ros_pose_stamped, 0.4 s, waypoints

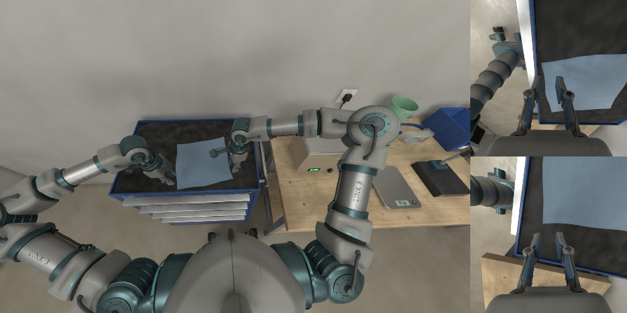R 405 -29 53, -3 13 -99, 97 25 0, 26. L 374 237 48, 1 -14 -99, 100 -4 1, 26. Base. Camera 80 -4 649, 53 -5 -85, -9 -100 0
right_pose: {position: {x: 0.4055, y: -0.0289, z: 0.0528}, orientation: {x: -0.611, y: -0.789, z: -0.043, w: 0.054}}
right_gripper: {position: 0.0257}
left_pose: {position: {x: 0.3736, y: 0.2370, z: 0.0480}, orientation: {x: 0.721, y: 0.689, z: -0.048, w: 0.054}}
left_gripper: {position: 0.0258}
base: {forward: 0.0000, left: 0.0000, turn_left: 0.000}

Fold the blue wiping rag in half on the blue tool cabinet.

right_pose: {position: {x: 0.4041, y: -0.0269, z: 0.0330}, orientation: {x: -0.666, y: -0.742, z: -0.049, w: 0.059}}
left_pose: {position: {x: 0.3737, y: 0.2387, z: 0.0333}, orientation: {x: 0.664, y: 0.744, z: -0.052, w: 0.062}}
